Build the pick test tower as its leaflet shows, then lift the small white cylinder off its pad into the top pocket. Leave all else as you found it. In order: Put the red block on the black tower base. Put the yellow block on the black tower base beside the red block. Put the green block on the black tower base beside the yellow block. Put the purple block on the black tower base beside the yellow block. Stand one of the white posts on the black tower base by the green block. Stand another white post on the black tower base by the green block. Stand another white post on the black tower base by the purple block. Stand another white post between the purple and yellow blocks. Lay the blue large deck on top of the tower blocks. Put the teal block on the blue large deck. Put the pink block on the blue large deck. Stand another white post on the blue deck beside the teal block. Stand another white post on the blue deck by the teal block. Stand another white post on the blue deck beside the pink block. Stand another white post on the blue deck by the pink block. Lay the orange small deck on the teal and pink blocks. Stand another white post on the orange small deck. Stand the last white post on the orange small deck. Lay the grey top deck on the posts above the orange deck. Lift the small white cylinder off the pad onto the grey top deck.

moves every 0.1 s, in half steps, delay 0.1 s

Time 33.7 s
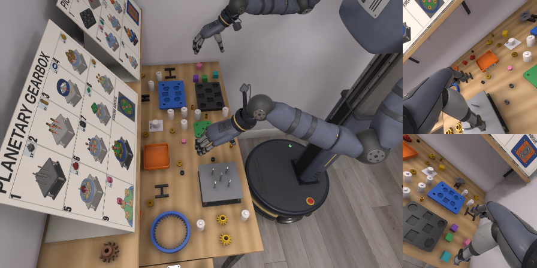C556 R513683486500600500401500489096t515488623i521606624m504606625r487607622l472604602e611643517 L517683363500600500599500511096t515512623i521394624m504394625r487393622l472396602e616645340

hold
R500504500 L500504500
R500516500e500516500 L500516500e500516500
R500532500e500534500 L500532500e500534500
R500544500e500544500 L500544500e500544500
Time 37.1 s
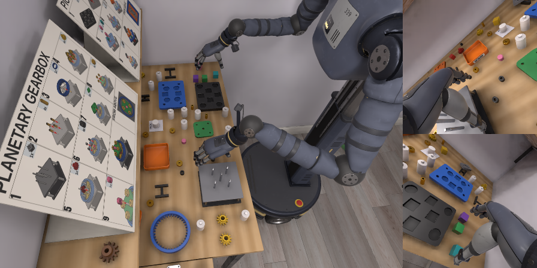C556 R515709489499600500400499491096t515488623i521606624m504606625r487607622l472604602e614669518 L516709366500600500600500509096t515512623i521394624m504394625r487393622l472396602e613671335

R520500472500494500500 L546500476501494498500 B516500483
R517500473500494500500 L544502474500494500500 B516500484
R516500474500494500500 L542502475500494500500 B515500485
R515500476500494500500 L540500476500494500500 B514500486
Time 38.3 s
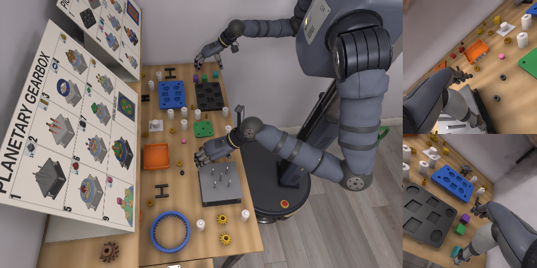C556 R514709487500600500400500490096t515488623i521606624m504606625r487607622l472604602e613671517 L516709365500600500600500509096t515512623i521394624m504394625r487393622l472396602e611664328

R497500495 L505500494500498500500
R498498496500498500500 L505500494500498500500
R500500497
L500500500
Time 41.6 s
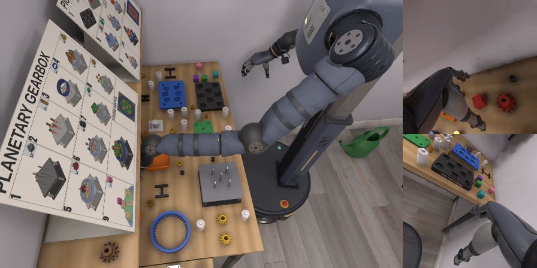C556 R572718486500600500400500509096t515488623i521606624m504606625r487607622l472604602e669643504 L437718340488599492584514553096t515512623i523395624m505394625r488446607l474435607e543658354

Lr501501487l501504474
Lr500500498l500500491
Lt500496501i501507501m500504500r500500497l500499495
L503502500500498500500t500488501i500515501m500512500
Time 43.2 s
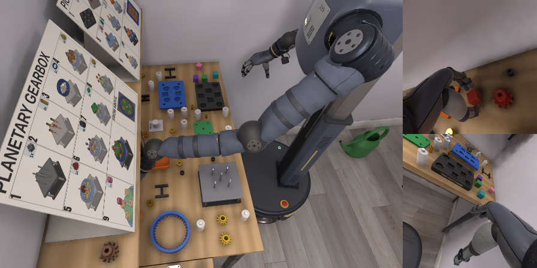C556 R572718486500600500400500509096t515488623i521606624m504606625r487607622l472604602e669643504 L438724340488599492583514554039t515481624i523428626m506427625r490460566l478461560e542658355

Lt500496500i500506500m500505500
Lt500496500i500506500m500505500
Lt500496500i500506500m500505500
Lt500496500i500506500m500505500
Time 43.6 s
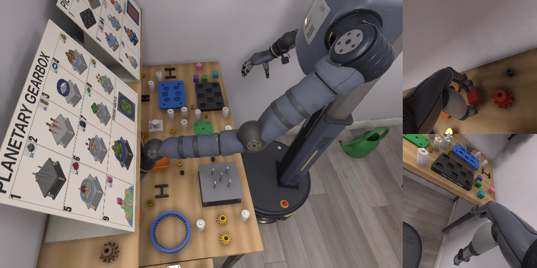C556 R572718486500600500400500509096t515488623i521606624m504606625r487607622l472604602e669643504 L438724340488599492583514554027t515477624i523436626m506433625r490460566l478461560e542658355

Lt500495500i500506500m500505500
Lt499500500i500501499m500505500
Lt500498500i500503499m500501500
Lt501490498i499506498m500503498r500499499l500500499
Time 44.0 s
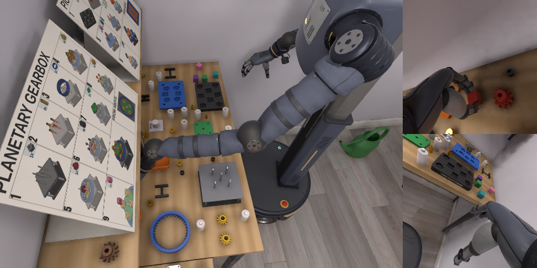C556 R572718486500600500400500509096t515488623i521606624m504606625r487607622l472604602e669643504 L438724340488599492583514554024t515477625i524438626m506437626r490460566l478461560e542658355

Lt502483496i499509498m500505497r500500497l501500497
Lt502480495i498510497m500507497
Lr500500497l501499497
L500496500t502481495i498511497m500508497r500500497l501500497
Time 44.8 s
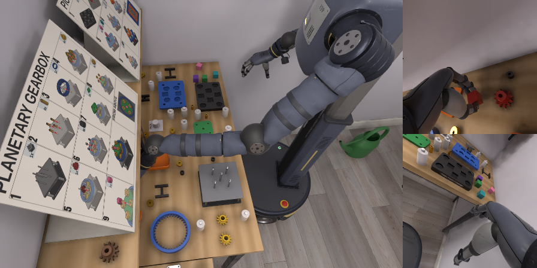C556 R572718485500600500400500509096t515488623i521606624m504606625r487607622l472604602e669643504 L441716344489599492584514553021t515475625i524439626m507438625r490460559l479460554e547662354

L564460589499510494500e556538504
L571476602499510494500l500499498e555534514
L572488605499510494500e551532523
L570492604499510494500r499499499e544526525
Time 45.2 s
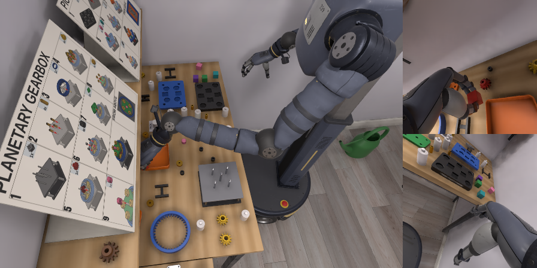C556 R572718486500600500400500509096t515488623i521606624m504606625r487607622l472604602e669643504 L455710364491599492588511546021t515475625i524439626m507438625r491459557l479460552e559669356

L569492605498512493500e532516511
L569490608498512493500r499499499l500499499e524510509
L569488605498512493500e513506506
L568486607499512494500e502502504
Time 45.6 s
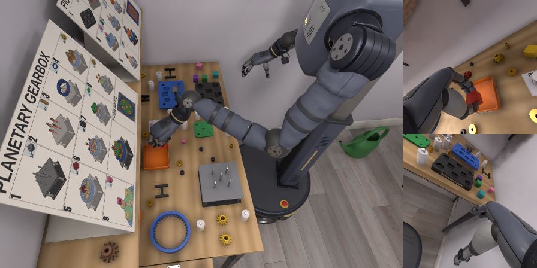C556 R572718486500600500400500509096t515488623i521606624m504606625r487607622l472604602e669643504 L469708384494599491591509540021t515475625i524439626m507438625r490458556l478459551e564672358

L569486608498510493500r500498499e492498506
L574488612498510493500e487498515
L578490610498512493500e499504533
L579492606498512493500e512510549
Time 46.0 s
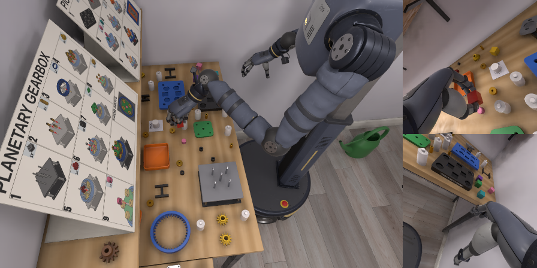C556 R572718486500600500400500509096t515488623i521606624m504606625r487607622l472604602e669643504 L487705409498599489595506531021t515475625i524439626m507438625r490457555l478458551e564672362

L576498603499512494500e516510557
L571502602499512494500e516508560
L573506601497510495500e518506564
L575510601497510495500e515502564
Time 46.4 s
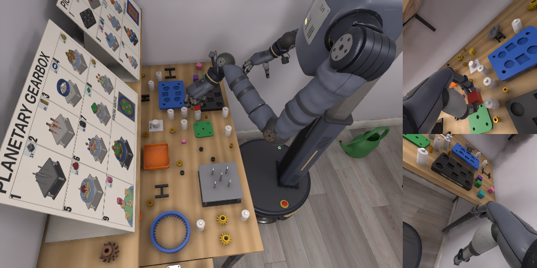C556 R572718486500600500400500509096t515488623i521606624m504606625r487607622l472604602e669643504 L503705431500599488597502523021t515475625i524439626m507438625r490457555l478458551e568674375

L574516602497512495500e492492551
L571522600498512493500e464482541
L566532593499510494500e451476540
L557540582498508496500t503480495m499507498e453472544
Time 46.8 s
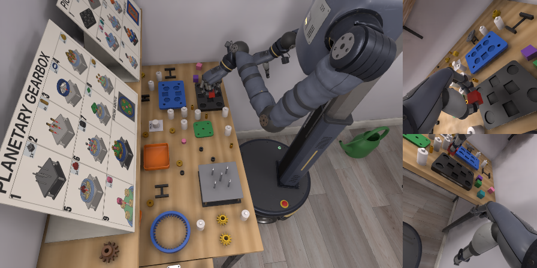C556 R572718486500600500400500509096t515488623i521606624m504606625r487607622l472604602e669643504 L517709450503599486599500515021t515475625i524439626m507438625r490457555l478458551e565672383

L538540557498506496500e465476536
L522536533500504497500e479486522
L510522513e491494508
hold
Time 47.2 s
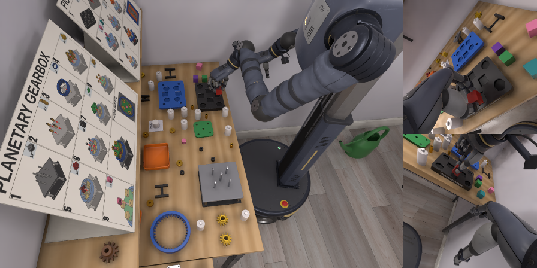C556 R572718486500600500400500509096t515488623i521606624m504606625r487607622l472604602e669643504 L525717461504599484599498512021t516475625i524439626m506437625r490457555l478458551e558668391

hold
L498502499
hold
Le486494499
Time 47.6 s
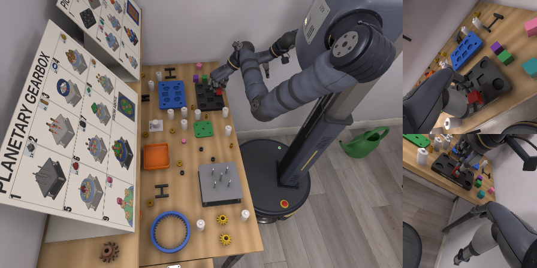C556 R572718486500600500400500509096t515488623i521606624m504606625r487607622l472604602e669643504 L525717461504599485599498512021t516475625i524439626m506437625r490457555l478458551e558668391

Le471486497
Le467482499
L497500500498494499500
L494500501498488499500e489488514
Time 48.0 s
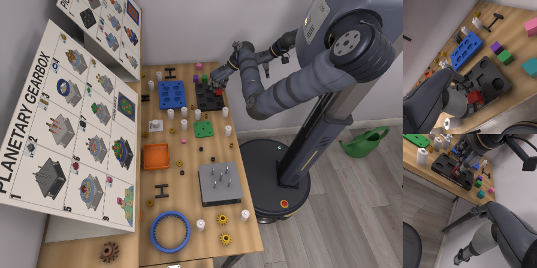C556 R572717486500600500400500509096t515488623i521606624m504606625r487607622l472604602e669643504 L524717461504599485599498512021t516475625i524439626m506437625r490457555l478458551e553665390

L499506502
L497512500e489492507
L493510505e490492510
L490504510502500504500e494496508
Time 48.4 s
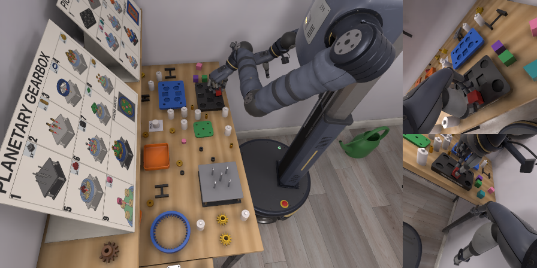C556 R572718486500600500400500509096t515488623i521606624m504606625r487607622l472604602e669643504 L523719461505599484599498517021t515475625i524439626m506438625r490457555l478458551e551663393

L503506500515500520500e511514478
L514510489528500536500
L513510487523500526500
L505506497510500510500
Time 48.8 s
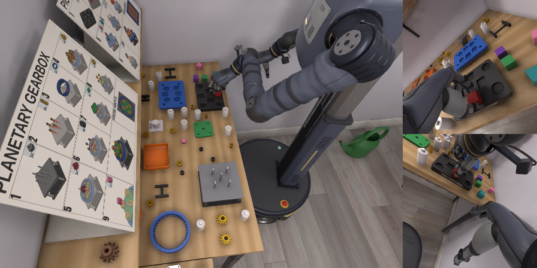C556 R572717485500600500400500509096t515488623i521606624m504606625r487607622l472604602e669643504 L524721461488599497598512518021t515475625i524439626m506438625r490457555l478458551e553666386

hold
hold
Lt503485496i499508497m500505498
Lt501495499i500503499m500502499
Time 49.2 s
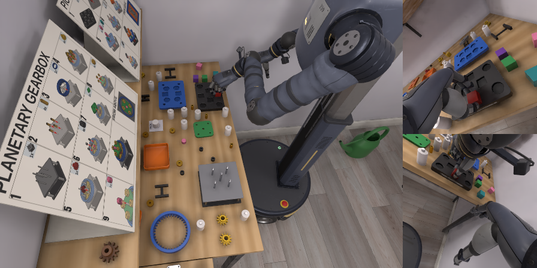C556 R572718486500600500400500509096t515488623i521606624m504606625r487607622l472604602e669643504 L524721461487599498597513518022t515475625i524439626m506438625r490457555l478458551e554667386

Lt500501500i500499500m500499500
Lt500502500i500498500m500498500
Lt500503500i499497500m500497500
Lt500504500i499496500m500496500
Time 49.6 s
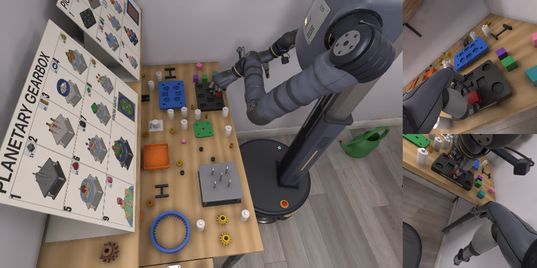C556 R572718486500600500400500509096t515488623i521606624m504606625r487607622l472604602e669643504 L524721461487599498598513518026t514478625i524437626m506435625r490457555l478458551e554667386

Lt501508500i500487500m500490500r500502504l500501504
Lt501504500i500489499m500491500l500501503
Lt500501500r500502507l501502506
Lr500501504l501501503
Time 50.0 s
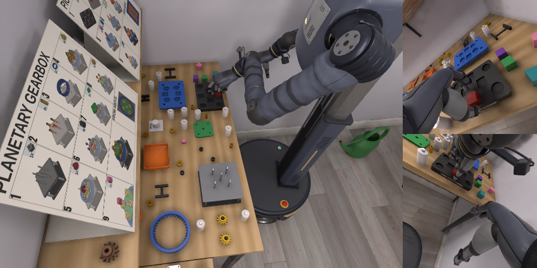C556 R572718486500600500400500509096t515488623i521606624m504606625r487607622l472604602e669643504 L524721461487599498598513518042t515483625i523425626m506426625r490459560l478460555e554667386

Lt500498500l500500503
Lr500500502l500500502
L500498500r500500502l501501502
Li500501500r500500502l501501502
L497492500r500500502
L497476500
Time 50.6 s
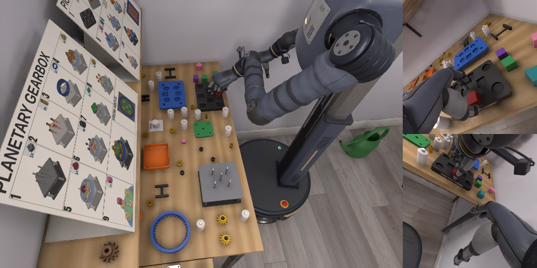C556 R572718486500600500400500509096t515488623i521606624m504606625r487607622l472604602e669643504 L524720461487599498598513518041t515481625i523425625m506425625r490459565l479461559e554666386

L491460495500502500500
L460456480494512498500
L421460461489524494500
L391472450487530494500
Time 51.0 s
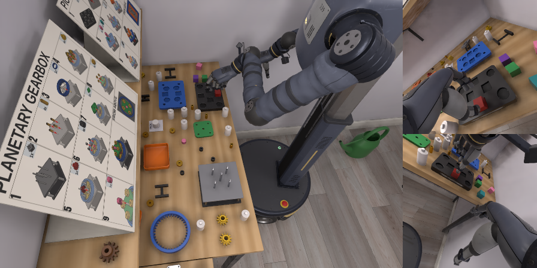C556 R572718486500600500400500509096t515488623i521606624m504606625r487607622l472604602e669643504 L521714459487599497598513514041t515481625i523426625m506425625r490459566l479461559e550665383

L381484446487532494500
L381490446485534496500e440450438
L382490445487536497500e443446443
L384492446486534499500e454448449
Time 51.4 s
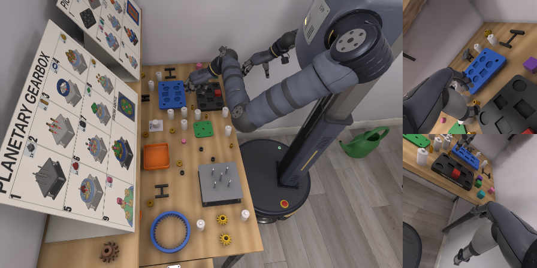C556 R572718486500600500400500509096t515488623i521606624m504606625r487607622l472604602e669643504 L496709448490599489599509489041t515481625i523426625m506425625r490459566l479461559e537656371

L385496445486534499500e462450461
L384500443484534500500e466452469
L381502444486534501500e468454479
L385512445487534503500e474462491
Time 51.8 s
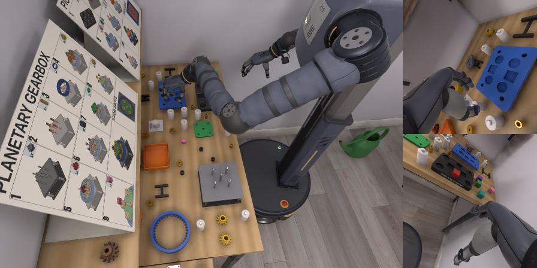C556 R572718486500600500400500509096t515488623i521606624m504606625r487607622l472604602e669643504 L471708436487597480593505463041t515481625i523426625m506425625r490459566l479461559e528645362

L391522447487534503500e479468506
L397532446486534504500e483476524
L403538451488530505500
L428538465492522504500
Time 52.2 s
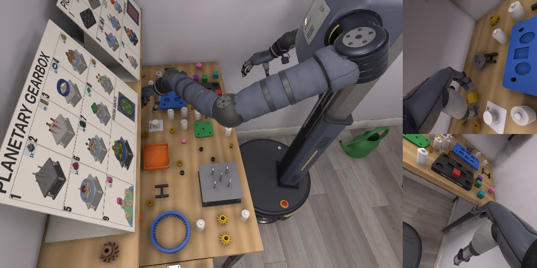C556 R572717486500600500400500509096t515488623i521606624m504606625r487607622l472604602e669643504 L444713423479594474579501438041t515481625i523426625m506425625r490459566l479461559e522637367

L457532480495514503500
L481520492
hold
hold
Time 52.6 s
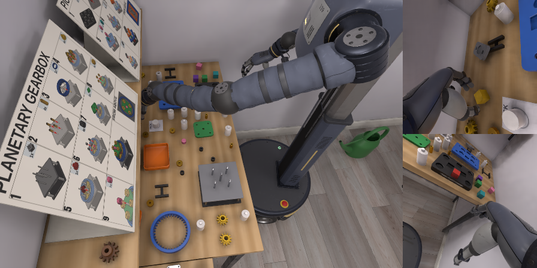C556 R572718486500600500400500509096t515488623i521606624m504606625r487607622l472604602e669643504 L435718419475593473573500432041t515481625i523426625m506425625r490459566l479461559e522637374

L501502498
L501504498t500495500i500504500m500505500
L499516502500504500500t500494500i500505500
L497528503500506500500t500494500m500505500
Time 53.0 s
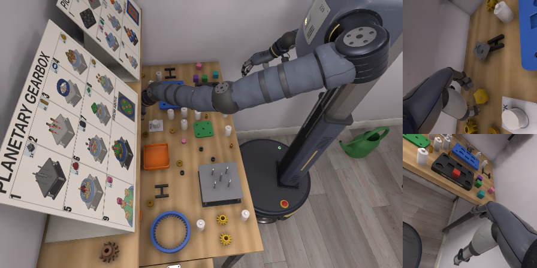C556 R572718486500600500400500509096t515488623i521606624m504606625r487607622l472604602e669643504 L435719418475593473573500432036t515479625i523428625m506428626r490459566l479461559e522637375

L497528503500504500500t500494500i500505500m500505500
L499520502t500495500i500505500m500505500
L500512500t500494500i500505500m500505500
Lt500499500i501500500m500501500
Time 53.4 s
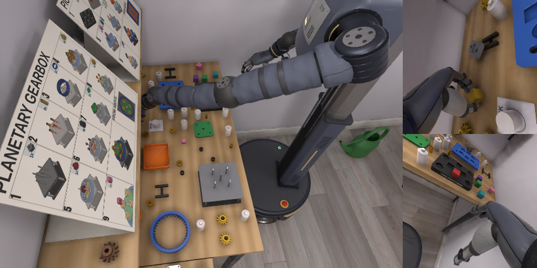C556 R572718486500600500400500509096t515488623i521606624m504606625r487607622l472604602e669643504 L434724419474593474571500430024t515473625i523433625m506433626r490459566l479461559e524639382

Lt501492497i500502499m500503498
Lt501486495i499505498m500506497r500500497l500500498
R500500500 Lt502482495i499509498m500508497l501500497
L500496500r500500497
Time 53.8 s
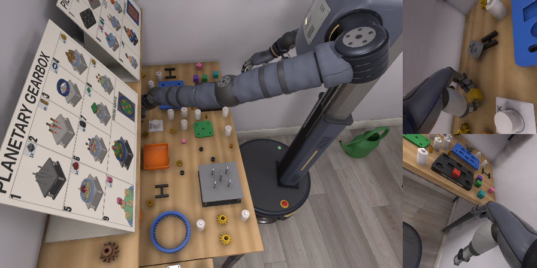C556 R572718486500600500400500509096t515488623i521606624m504606625r487607622l472604602e669643504 L434725419474593474571500430022t515471624i523434625m506434625r490459564l479461558e524639382

L503478503500502500500r500500497l501499497
L512458505500504500500m499508497
L533446514503508500500r500500497l500500498e484474406
L555444524506514499500r500499497l500500498e489474406
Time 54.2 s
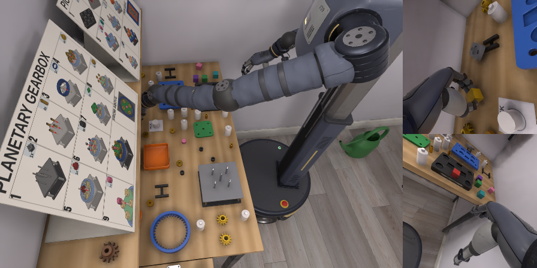C556 R572718486500600500400500509096t515488623i521606624m504606625r487607622l472604602e669643504 L435720420473593474570500429021t515470624i524434625m507434625r490459561l479460555e522638374

L579452536508522499500e500484415
L597462549510526498500r500499497l500499498e509494430
L608474557510530498500e513502446
L613482561510530498500e513506462
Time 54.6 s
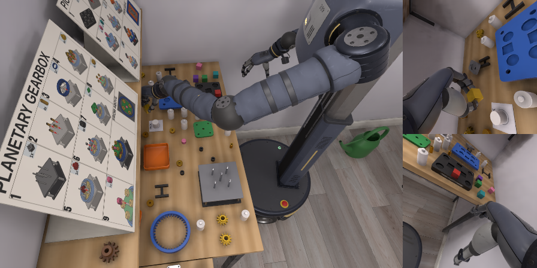C556 R572718486500600500400500509096t515488623i521606624m504606625r487607622l472604602e669643504 L454709429470594485557505418021t515470624i524434625m506434625r490459558l479460553e523634353

L611494563509530495500r499499499l500499499e512510476
L609506563509532495500
L607514565509532495500
L609518566509530495500
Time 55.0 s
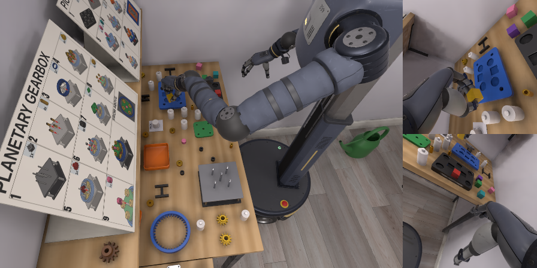C556 R572718486500600500400500509096t515488623i521606624m504606625r487607622l472604602e669643504 L477708443470595498537510408021t515470624i524434625m506434625r490458556l478459551e526638350

L607524565509530495500
L601528560508528494500
L577530545507522495500
L548534524505514497500
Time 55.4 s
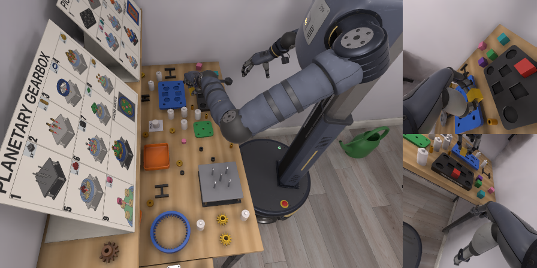C556 R572718486500600500400500509096t515488623i521606624m504606625r487607622l472604602e669643504 L498713455474596509519514403021t515470624i524434625m506434625r489458556l478459551e528643353

L521526509
L507512504501502498500
hold
hold
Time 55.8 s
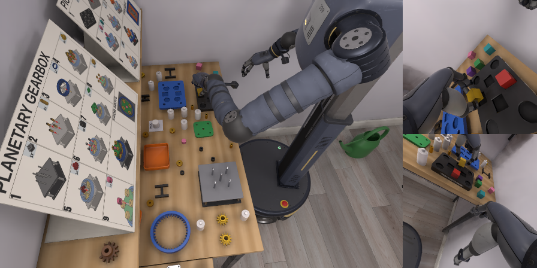C556 R572718486500600500400500509096t515488623i521606624m504606625r487607622l472604602e669643504 L504718459476596513513516402021t515470624i524434625m506434625r489458556l478459551e530646355

L500500497
L502502494500502500500
L505504494
L504506495
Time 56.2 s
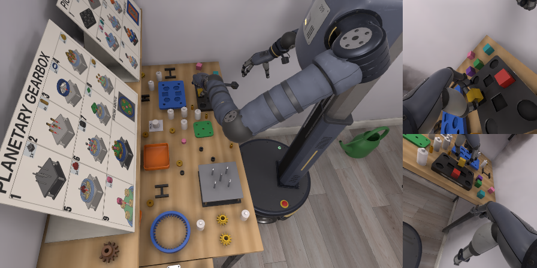C556 R572718486500600500400500509096t515488623i521606624m504606625r487607622l472604602e669643504 L505718458476596513512516402021t515470624i524434625m506434625r489458556l478459551e530646355

L503510497
L495506493
L494502492496500502500
L503508503480500515500t502484495i498509497r500499499l500499499e499506523
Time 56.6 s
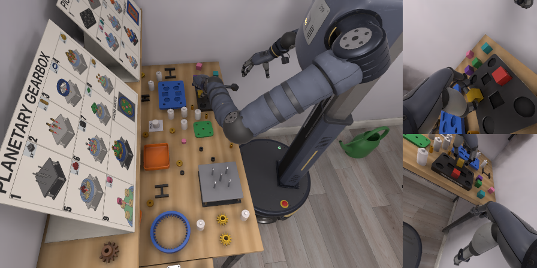C556 R572718486500600500400500509096t515488623i521606624m504606625r487607622l472604602e669643504 L504720457476596513512516402021t515470624i524434625m506434625r489458556l478459551e530646354

L514514514464500528500
L511512512472500521500
hold
L500500500499500502500
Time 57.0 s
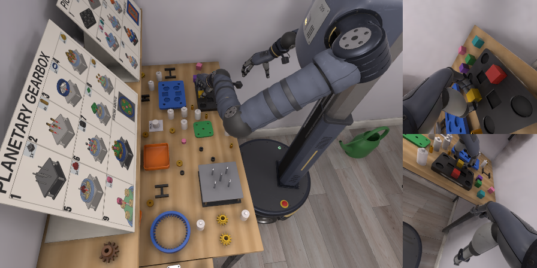C556 R572718486500600500400500509096t515488623i521606624m504606625r487607622l472604602e669643504 L506722458463593496511500401021t515471624i523434625m506434625r490457556l478458551e530648361

L500498500
hold
hold
hold
